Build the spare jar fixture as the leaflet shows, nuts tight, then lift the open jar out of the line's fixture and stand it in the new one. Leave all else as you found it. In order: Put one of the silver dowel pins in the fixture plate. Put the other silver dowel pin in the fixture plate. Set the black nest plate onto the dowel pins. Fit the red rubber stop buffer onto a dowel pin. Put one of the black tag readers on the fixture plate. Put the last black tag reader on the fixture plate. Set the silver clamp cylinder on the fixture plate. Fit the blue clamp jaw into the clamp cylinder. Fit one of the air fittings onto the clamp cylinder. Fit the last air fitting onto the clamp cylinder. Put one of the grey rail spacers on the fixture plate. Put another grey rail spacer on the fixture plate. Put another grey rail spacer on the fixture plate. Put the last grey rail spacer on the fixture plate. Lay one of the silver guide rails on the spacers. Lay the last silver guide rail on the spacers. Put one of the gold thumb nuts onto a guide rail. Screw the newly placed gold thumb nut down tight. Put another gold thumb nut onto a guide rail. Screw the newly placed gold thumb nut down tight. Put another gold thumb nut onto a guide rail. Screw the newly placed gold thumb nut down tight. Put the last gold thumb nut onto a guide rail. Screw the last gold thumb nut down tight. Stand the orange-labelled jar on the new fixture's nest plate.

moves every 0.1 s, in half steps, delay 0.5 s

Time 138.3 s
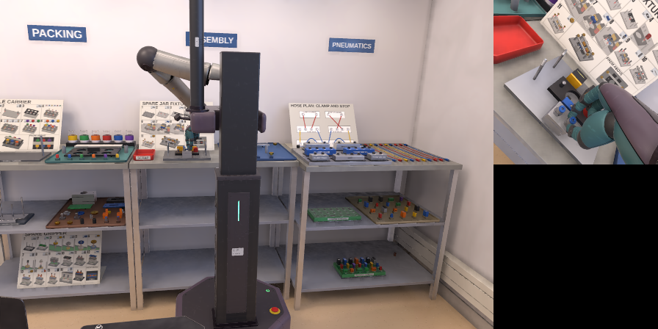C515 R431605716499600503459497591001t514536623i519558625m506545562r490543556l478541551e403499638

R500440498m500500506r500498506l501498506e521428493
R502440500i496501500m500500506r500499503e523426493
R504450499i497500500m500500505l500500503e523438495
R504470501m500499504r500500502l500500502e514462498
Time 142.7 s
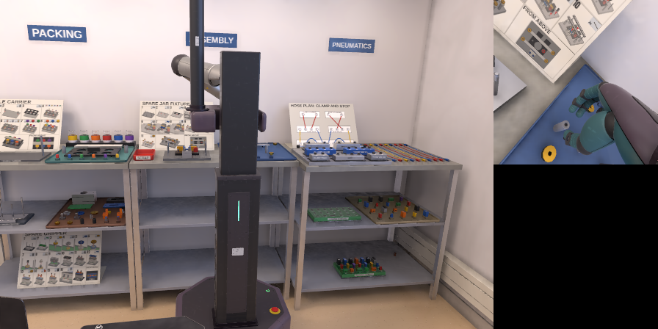C515 R479603758500600500468500595031t515524624i524570625m506570625r490540566l479539559e425504700

R500528500
R500540498e499536506
R500540498e501538506
R502532498e499534504
R502520498e500522502
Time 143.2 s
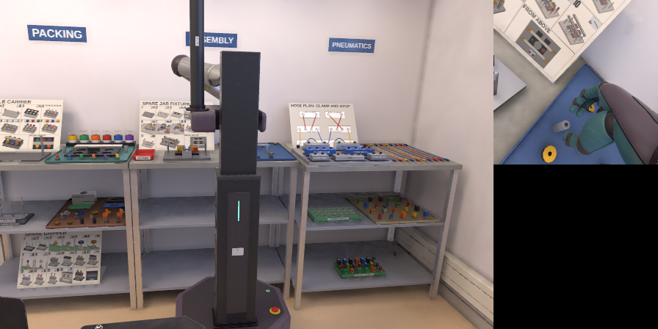C515 R479604758500600500468500595031t515524624i523570625m506571625r490540566l479539559e425505700

Re502512502
hold
Rt500505500i500495500m500495500
hold
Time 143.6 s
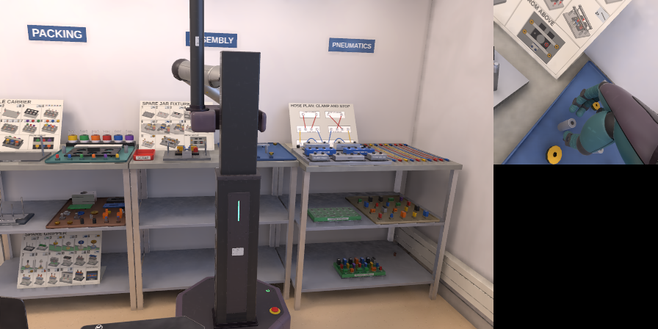C515 R479610758500600500468500595032t515524624i523570625m506571625r490540566l479539559e425510701

Rt500505500i500495500m500495500
Rt500504500i500495500m500495500
Rt500504500i500495500m500495500
Rt500504500i500495500m500495500
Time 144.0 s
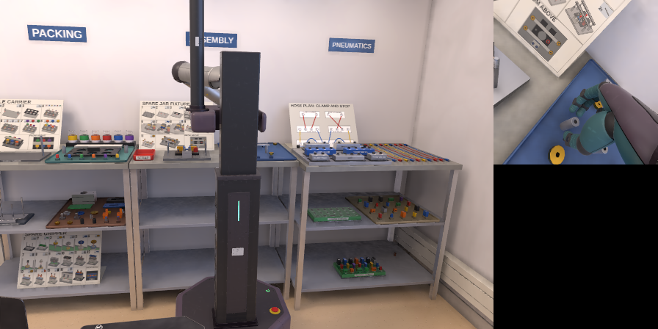C515 R479612758500600500468500595030t515524624i523569625m506570625r490540566l479539559e425512701

Rt500504500i500495500m500495500
Rt500504500i500495500m500495500
Rt500500499m500495500
Rt500499500i500500499m500494500
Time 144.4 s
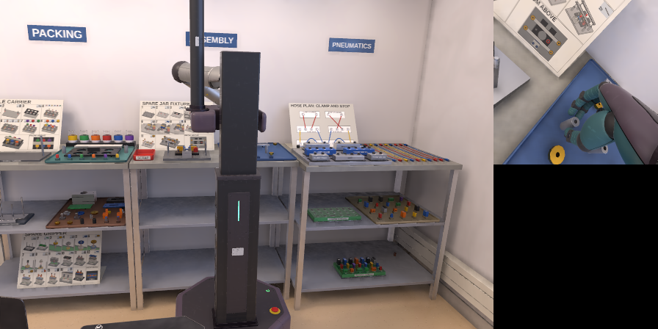C515 R479612758500600500468500595016t515531624i524562625m506562625r490540566l479539559e425512701

Rt501506499i500497499m500498499
Rt501513497i499496499m500498498r500500498l500500498
Ri499495499m500499498r500500497
R502500498t500510497m500497498l501500497
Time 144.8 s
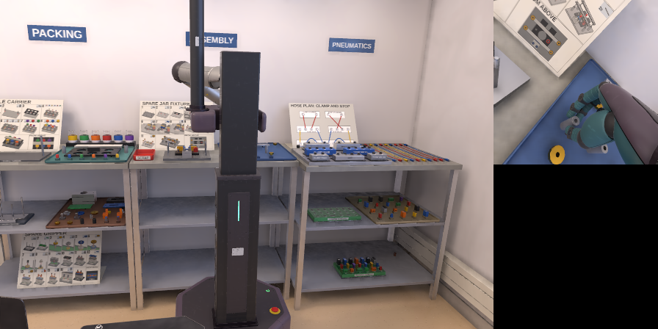C515 R479612758500600500468500595010t515532625i524558626m506557626r490540566l479539559e425512701

Ri499493498m500495498r500500497
Rr500500497l501501498
Rl500500498
Rt501510497m499495498r500500497l500500498
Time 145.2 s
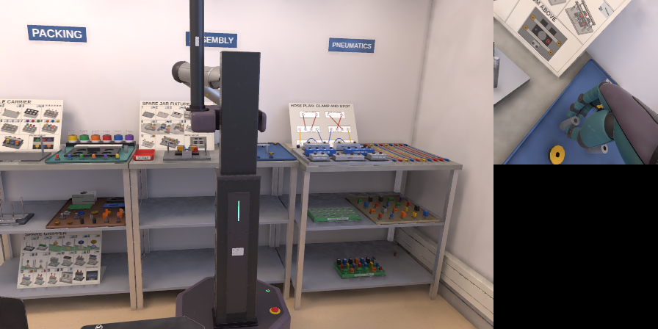C515 R479612758500600500468500595007t515535624i524558626m506557626r490540564l479539558e425512701

Rt501511497l500500498
Rr500501497l500501498
Rl500501498
Rt501512497
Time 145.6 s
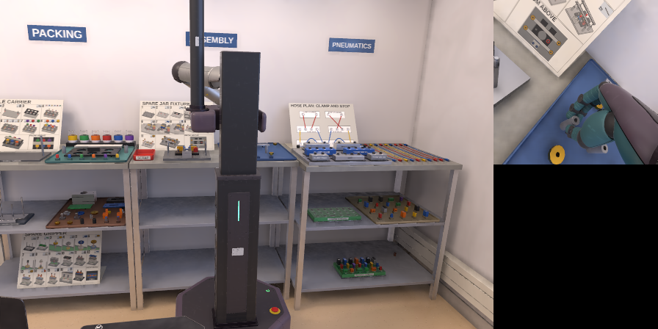C515 R479612758500600500468500595007t515534624i524556626m507556625r490540561l479540555e425512701

Ri498493498r499501499l500501499
Rt501512496i498493497l500501499
Rr500501499
R502492498m500495497r500501499
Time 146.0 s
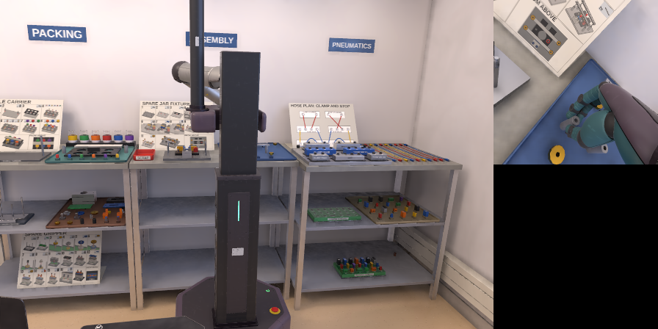C515 R479612758500600500468500595006t515535624i524556626m506556625r490541557l479541552e425512701

R502478498
R500450498t501513496r500501499
R496416497
R473392492i498492497
R440382483500504500500e460398417
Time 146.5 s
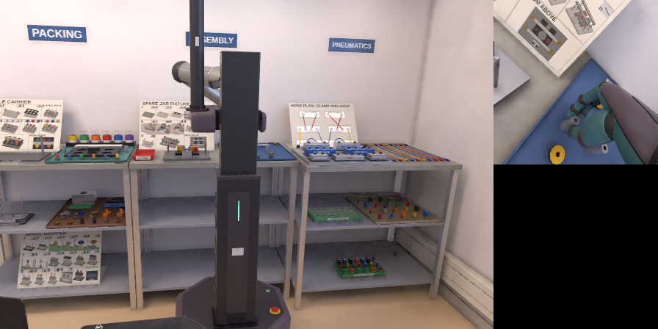C515 R479612758500600500468500595006t515535624i524556625m506556625r490542556l478542551e425512701

R397400472500506500500
R364432463502508500500
R343464457502510500500
R335484454502512500500
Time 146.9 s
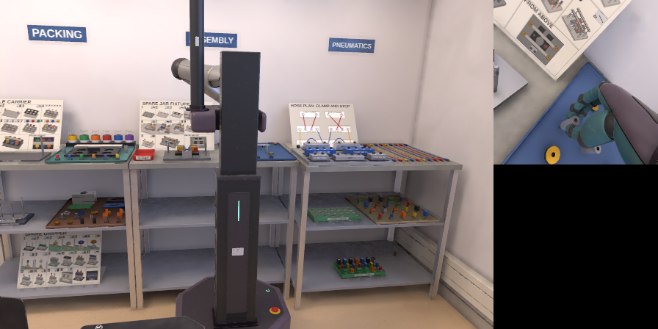C515 R478603758500600500468500595006t515535624i524556625m506556625r490543556l478542551e424503698

R331494454502512500500
R329496451502510500500
R327498451502510500500
R327498453502510500500
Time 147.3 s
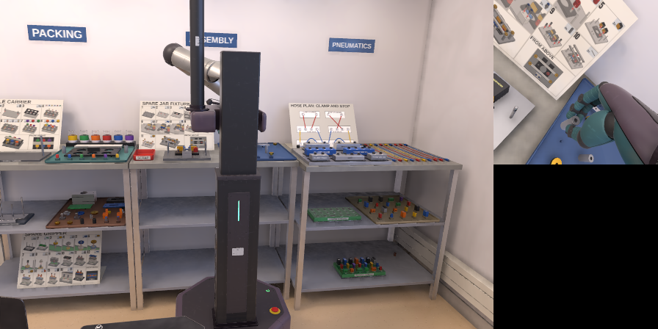C515 R462589754500600501471499596006t515535624i524556625m506556625r490543556l478542551e415489678

R335498454502510500500
R349498458502510500500
R374500466504508501500
R407502475
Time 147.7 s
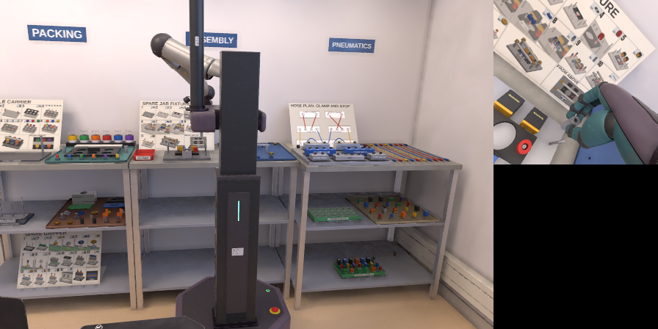C515 R435588747500600502477498597006t515535624i524556625m506556625r490543556l478542551e411482658

R442504485
hold
R491500495500500502500
hold
